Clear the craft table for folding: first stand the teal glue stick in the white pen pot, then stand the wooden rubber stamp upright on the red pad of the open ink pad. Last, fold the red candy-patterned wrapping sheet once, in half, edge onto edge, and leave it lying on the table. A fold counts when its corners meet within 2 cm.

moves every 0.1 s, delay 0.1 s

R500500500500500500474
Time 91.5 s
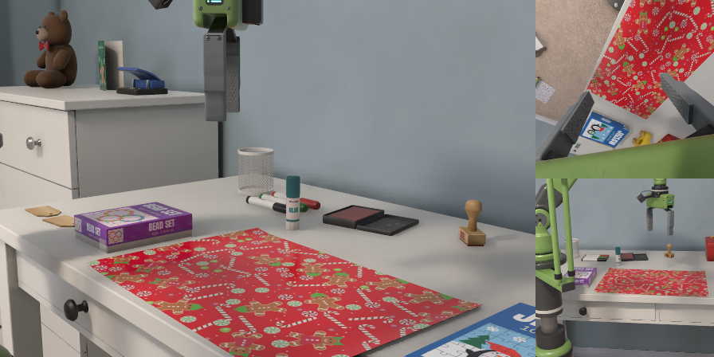C511 R486518439500600500508500600104

R507504511501496498500
R517510529504489496460
R525516545506484494460
R527518551506482493467
R526517553506482492500
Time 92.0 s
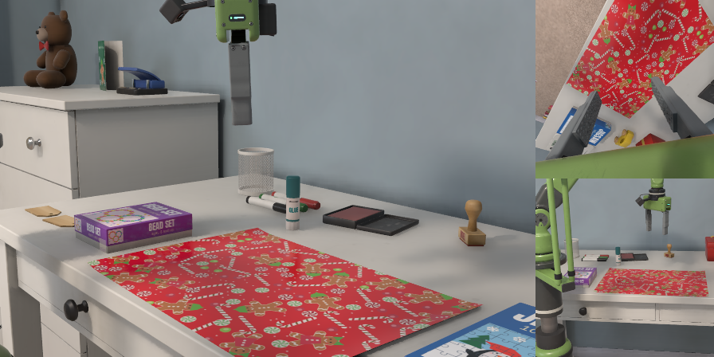C511 R492522450505600505494495600069

R526516555506482492500
R524516556506483492500
R522516556505483492500
R519515557505484491500
R517515557505484491500
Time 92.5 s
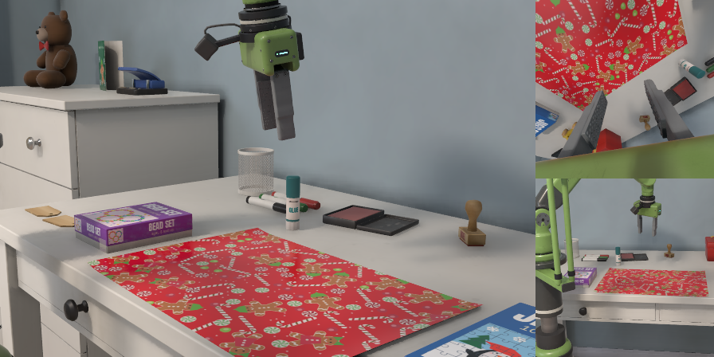C511 R504530476514598516466489593057

R514515558504485491500
R511515558504485491500
R509515559503485491500
R507513559503485491500
R505513559503486491500
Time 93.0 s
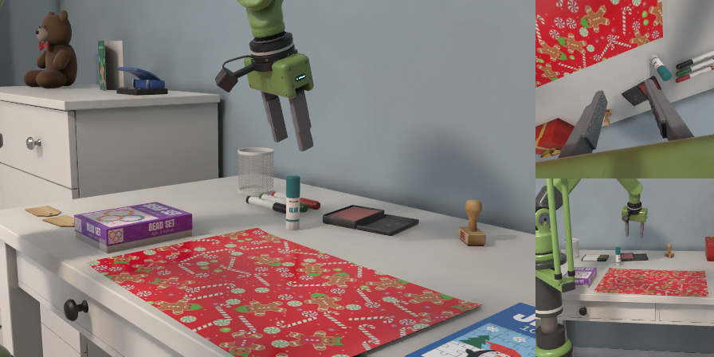C511 R510537503522594526442491581057

R502514559502486491500
R499517557501487492500
R497519556501487492500
R497516543501490494500
R498509523
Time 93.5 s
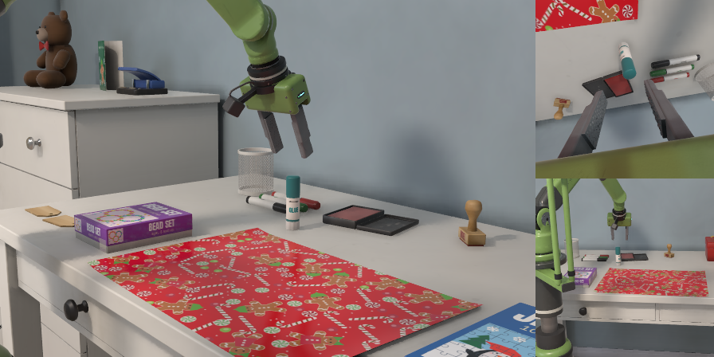C511 R510545530528590534425498566057

hold
R500499501500500499500
hold
hold
hold
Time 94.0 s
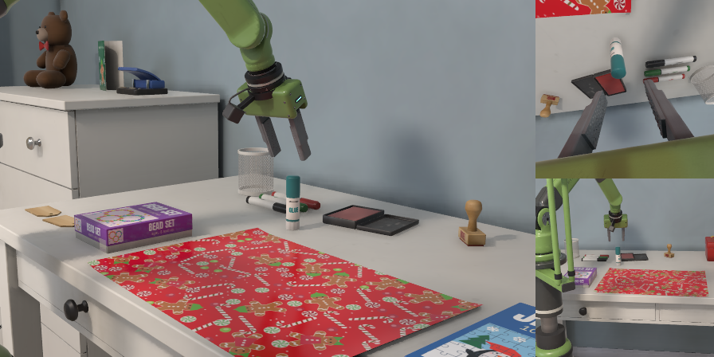C511 R510546534529589535423500564057

R500513496500500500503
R499526493500500500496
R501535496
R505531503
R506523506
